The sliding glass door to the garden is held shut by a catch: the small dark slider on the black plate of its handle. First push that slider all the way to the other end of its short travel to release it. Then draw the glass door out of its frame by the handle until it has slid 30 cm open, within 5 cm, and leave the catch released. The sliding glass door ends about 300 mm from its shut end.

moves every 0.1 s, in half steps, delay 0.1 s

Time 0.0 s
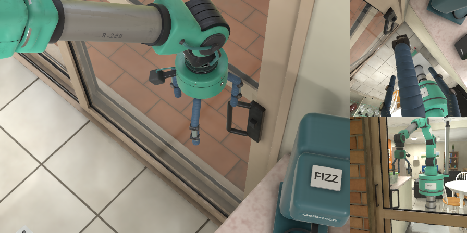C560 R497774408500600500573500432128e397637359

hold
R498504496504502496500
R497510490507504487460
R494518480510508477460
R492524479515512469460
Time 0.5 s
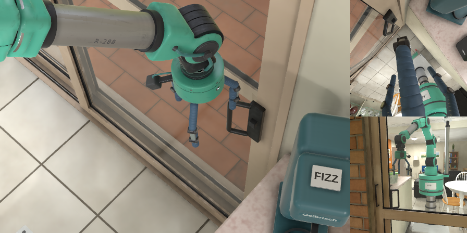C560 R497775407506600503572498430113e394637358

R490528477519512466460
R494526476519512464460
R498528478519512464460
R500528480519512464460
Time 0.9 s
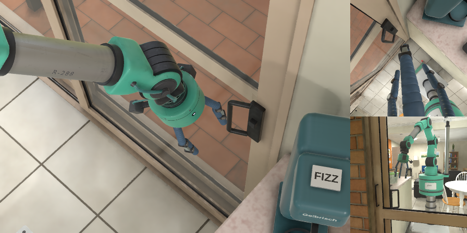C560 R495781402530595514564491424087e382634351

R503528484519512464460
R505528490519510464460
R509528491521510464460e492516495
R512528495521508464460e510514503
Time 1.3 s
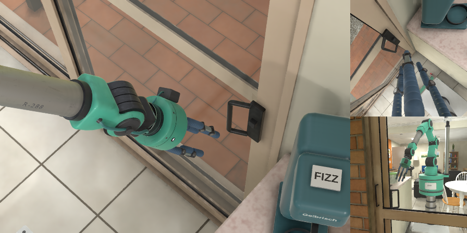C560 R496787399553582523555487417046e374636347

R516528501521508464462
R518528502523506464500
R525526506523502464500
R527526512523496466500
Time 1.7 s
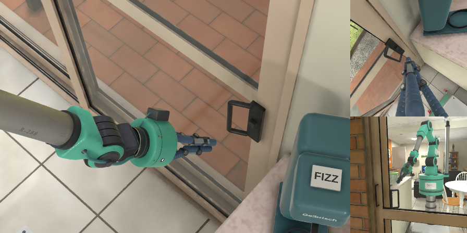C560 R500793399572562531548488413006e378641348

R528524518523490468500
R526524520524482472500
R526522522524476474500
R524522522524472476500
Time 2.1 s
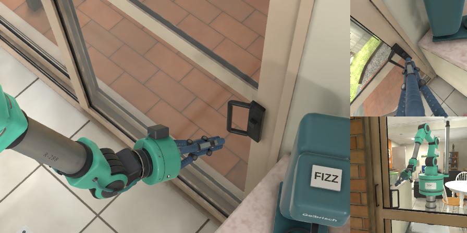C560 R506798403579541546553491416002e389653350

R524520524526470478500
R528520526526472478500
R528520526526476480500
R528522524527480482500
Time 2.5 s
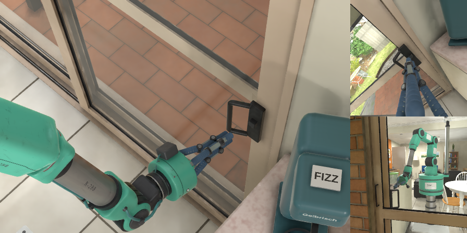C560 R511802408573519565567496426002e407668349

R524518520523486486500
R521516516519492488500
R513508511511496493500
hold
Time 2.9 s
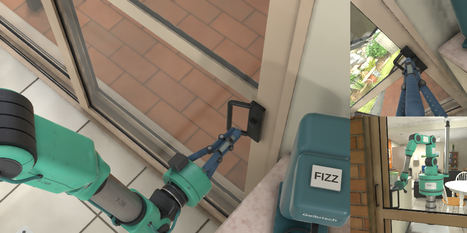C560 R516805412568502573573500432002e420683349

R500498500502500498500
hold
hold
R502500504
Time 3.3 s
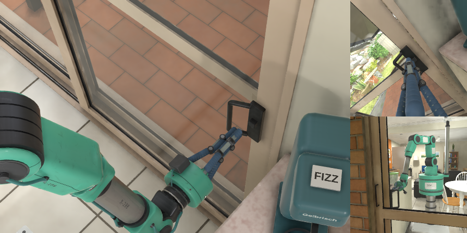C560 R516806412568500573573500432002e422686349

R518504519
R533506535
R540506543
R537502539
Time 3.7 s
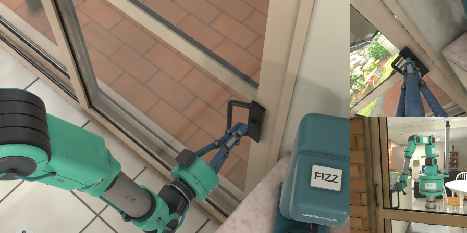C560 R521807417568500574574500432002e424688351

R529500530
R520500520
R511504511
R504512506
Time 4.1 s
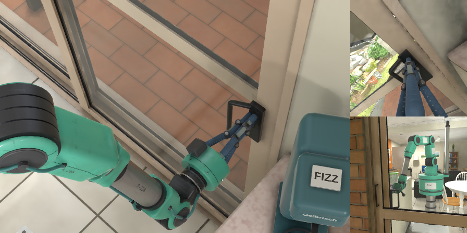C560 R526807423568500574574500432002e426690355

R500522500
R498528498
R498534498
R498532498
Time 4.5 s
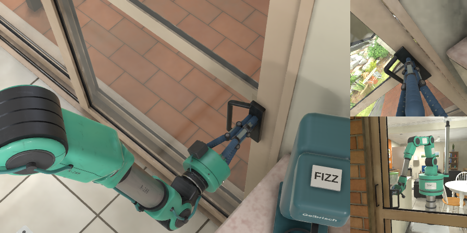C560 R527811423568500574574500432002e428693356

R498530498
R500524500
R500516500
R500516500
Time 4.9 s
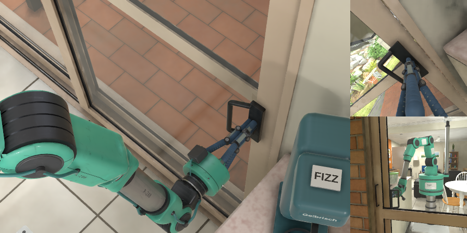C560 R527816423568499574574500432002e431698357

hold
hold
R489510491498500504540
R478506482498500504540
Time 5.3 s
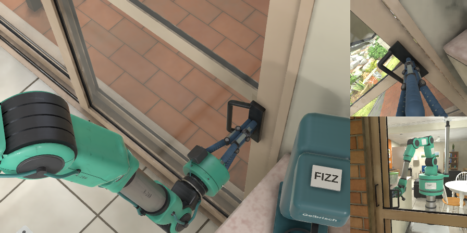C560 R527816423568499574574500432002e431699357

R464506475498500504540
R454508478498500502540
R455508496500500500525
R459506510
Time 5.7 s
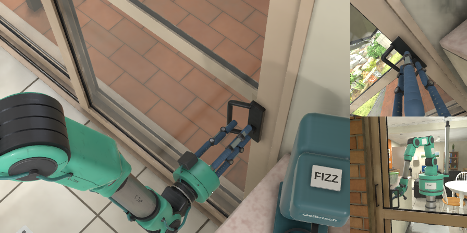C560 R519817419568501574574500432042e429696355

R464508523
R472504528
R489504531
R503504530500500500500
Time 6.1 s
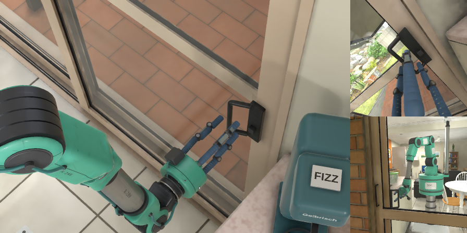C560 R513819424568500573573500432051e426696358

R517502531
R523500530500500500471
R520500528
R514498521
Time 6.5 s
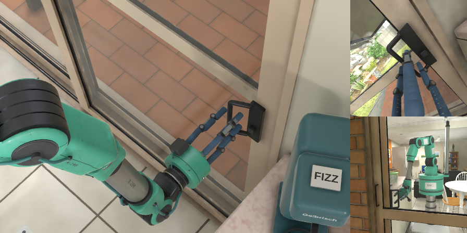C560 R516819430568500573573500432051e427698362

hold
hold
R498500500
R502500498500500500476
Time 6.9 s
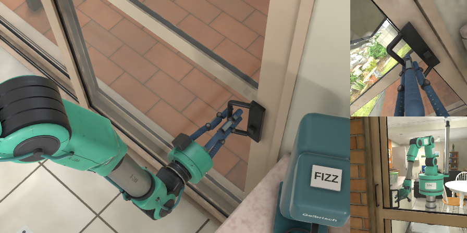C560 R517819433568500573573500432023e427698364

hold
hold
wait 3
R498500502
R491500509
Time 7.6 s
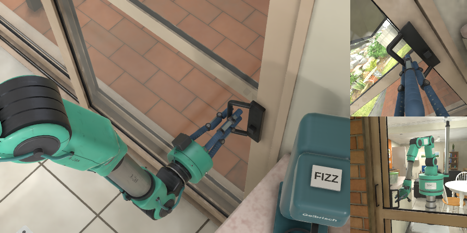C560 R517819433568500574574501432022e427698364

R476500520
R459500536
R440502555
R427500566
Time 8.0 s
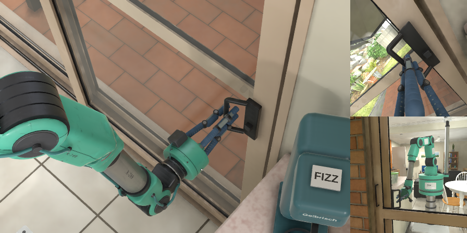C560 R514819436569500573573501431022e426698366

R418500575
R414500578
R411498582
R411498582
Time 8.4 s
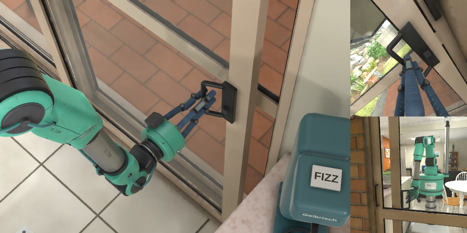C560 R499819449569500572572501431022e418696376

R409498584
R409500584
R411500582
R412500580
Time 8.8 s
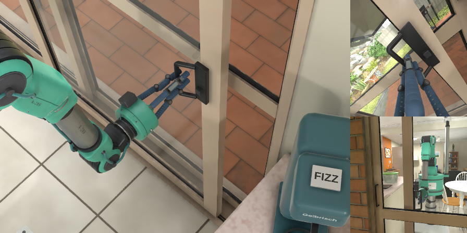C560 R483819465569500572572501431022e408696388

R420500573
R429500564
R440500553
R451500542
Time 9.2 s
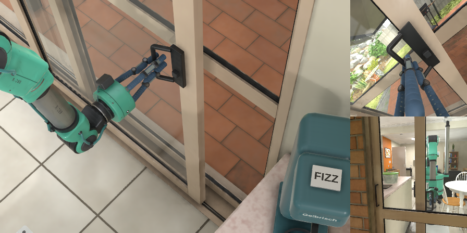C560 R468819478569500572572501431022e398696398

R466500529
R478500520
R487500511
hold
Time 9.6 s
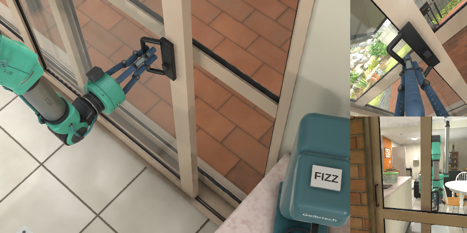C560 R463819483569500573573501431022e393696402

hold
R500500500500500500500
hold
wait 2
R500500500500500500529
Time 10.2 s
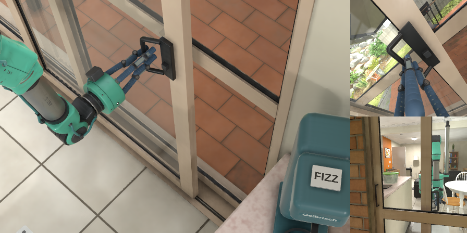C560 R463819483569500573573501431022e393696402

hold
hold
hold
hold
hold
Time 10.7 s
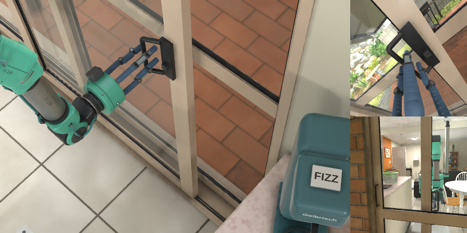C560 R463819483569500573573501431051e393696402

hold
R491498493
R480500482500498500500
R465500467
R456498454500500500540
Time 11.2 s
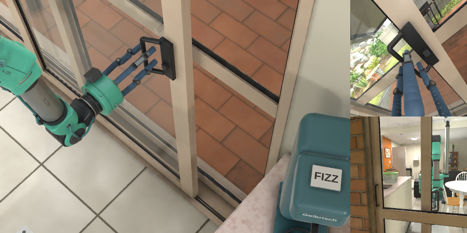C560 R461819482568500573573501432051e392695401

R447496442500500500540
R445492440500500498540
R449492444500500498540
R456492454500500498540
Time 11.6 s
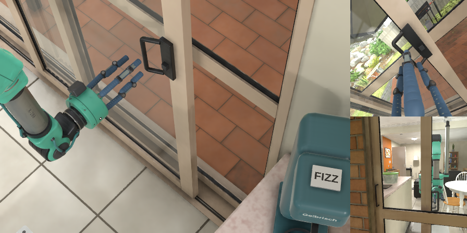C560 R450818471568501573573500432056e388692398

R471492468502500500540
R482494481502500500532
R491494493
Re516498523
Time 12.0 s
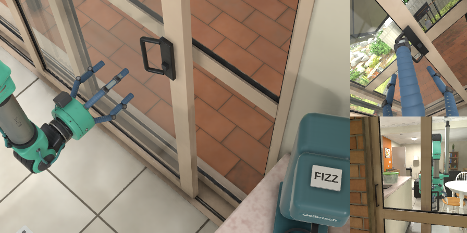C560 R444817463568501573573500432127e385690396

R500500500
Re512498521
hold
hold
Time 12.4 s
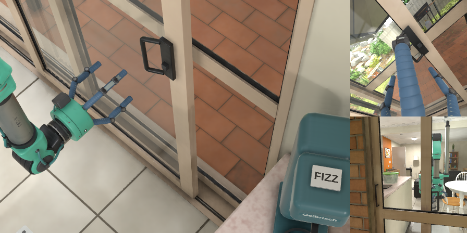C560 R443817463568500573573500432128e386690398

hold
hold
hold
hold
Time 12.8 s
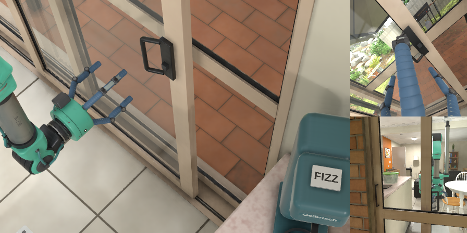C560 R443817463568500573573500432128e386690398

hold
hold
hold
hold
